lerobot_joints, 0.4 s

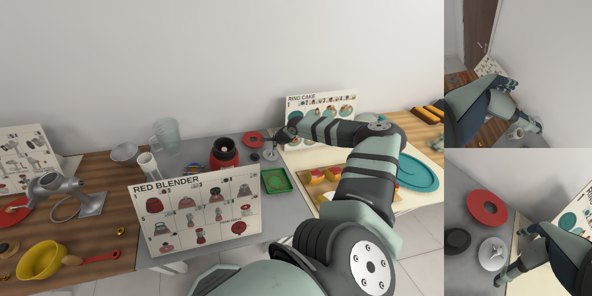R joints 114 72 39 89 41 24 -35, 486 -539 89, 0 0 -100, 73 -68 0, 81, tips 11 -15 101, 18 84 106, 3 96 105, -8 35 49. L joints 168 48 67 80 73 -23 31, 491 263 693, 55 -77 -33, -70 -64 32, 81, tips 13 10 103, 18 -89 104, 3 -89 105, -11 -90 102. Torso joints 799. Base. Head -28 49. Camera 122 -38 709, 58 -31 -75, -48 -88 0
{"right_j1.pos": 113.9, "right_j2.pos": 72.2, "right_j3.pos": 38.7, "right_j4.pos": 88.7, "right_j5.pos": 41.3, "right_j6.pos": 23.7, "right_j7.pos": -34.9, "right_grip.pos": 100, "right_thumb_x.pos": 10.6, "right_thumb_y.pos": -14.9, "right_thumb_z.pos": 101.4, "right_index_x.pos": 17.9, "right_index_y.pos": 83.9, "right_index_z.pos": 105.9, "right_middle_x.pos": 3.0, "right_middle_y.pos": 95.5, "right_middle_z.pos": 104.7, "right_ring_x.pos": -8.4, "right_ring_y.pos": 34.9, "right_ring_z.pos": 48.9, "left_j1.pos": 167.7, "left_j2.pos": 47.6, "left_j3.pos": 67.4, "left_j4.pos": 80.2, "left_j5.pos": 73.5, "left_j6.pos": -23.1, "left_j7.pos": 30.5, "left_grip.pos": 100, "left_thumb_x.pos": 12.6, "left_thumb_y.pos": 10.3, "left_thumb_z.pos": 103.3, "left_index_x.pos": 17.7, "left_index_y.pos": -89.0, "left_index_z.pos": 104.3, "left_middle_x.pos": 3.4, "left_middle_y.pos": -89.5, "left_middle_z.pos": 105.3, "left_ring_x.pos": -10.6, "left_ring_y.pos": -90.1, "left_ring_z.pos": 102.1, "t1.pos": 798.7, "forward.pos": 0.0, "left.pos": 0.0, "turn_left.pos": 0.0, "pan.pos": -28.5, "tilt.pos": 48.6}

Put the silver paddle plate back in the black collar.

{"right_j1.pos": 111.5, "right_j2.pos": 69.4, "right_j3.pos": 39.1, "right_j4.pos": 86.6, "right_j5.pos": 41.9, "right_j6.pos": 24.2, "right_j7.pos": -29.6, "right_grip.pos": 100, "right_thumb_x.pos": 10.6, "right_thumb_y.pos": -14.6, "right_thumb_z.pos": 101.4, "right_index_x.pos": 18.0, "right_index_y.pos": 86.1, "right_index_z.pos": 105.4, "right_middle_x.pos": 3.0, "right_middle_y.pos": 95.7, "right_middle_z.pos": 104.6, "right_ring_x.pos": -8.3, "right_ring_y.pos": 34.9, "right_ring_z.pos": 48.8, "left_j1.pos": 167.8, "left_j2.pos": 47.7, "left_j3.pos": 67.4, "left_j4.pos": 80.3, "left_j5.pos": 73.5, "left_j6.pos": -23.2, "left_j7.pos": 30.5, "left_grip.pos": 100, "left_thumb_x.pos": 12.6, "left_thumb_y.pos": 10.3, "left_thumb_z.pos": 103.3, "left_index_x.pos": 17.7, "left_index_y.pos": -89.0, "left_index_z.pos": 104.3, "left_middle_x.pos": 3.4, "left_middle_y.pos": -89.5, "left_middle_z.pos": 105.3, "left_ring_x.pos": -10.6, "left_ring_y.pos": -90.1, "left_ring_z.pos": 102.1, "t1.pos": 798.7, "forward.pos": -0.1, "left.pos": 0.1, "turn_left.pos": 0.0, "pan.pos": -28.4, "tilt.pos": 48.6}
